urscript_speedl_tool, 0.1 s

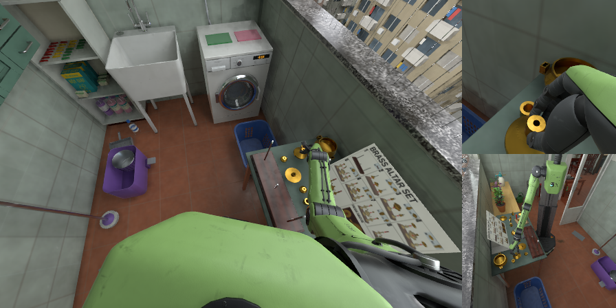R 412 761 432, -22 90 38, 87 0 50, 17, tips 15 33 124, 23 64 126, 6 64 125, -10 43 56. Base. Camera 884, 0 88 48, 100 0 0

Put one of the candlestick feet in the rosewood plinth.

speedl(in_tool([0.097, -0.024, -0.078, 0.04, -0.07, -0.10]), a=5)
rq_move(250)
set_thumb([0.000, 0.000, 0.000])
set_index([0.000, 0.000, 0.000])
set_middle([0.000, 0.000, 0.000])
set_ring([0.000, 0.000, 0.000])
set_base([0.000, 0.000, 0.00])
